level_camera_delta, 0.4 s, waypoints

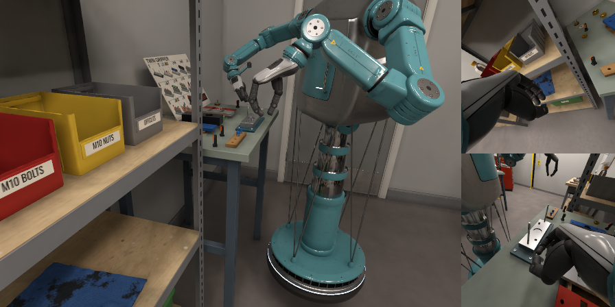R 92 288 1375, 52 85 -7, -20 4 -98, 0, tips 18 37 106, 19 54 108, 6 44 64. L 98 180 757, 0 100 1, 99 0 16, 12, tips 15 -34 124, 24 -60 125, 6 -60 125. Base. Camera 1210, 1 37 93, 100 -3 0

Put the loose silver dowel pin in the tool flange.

R491502444493490460501t500503498i500497498m500500500 L500500500500500500499t500500500i500500500m500500501 B500500500
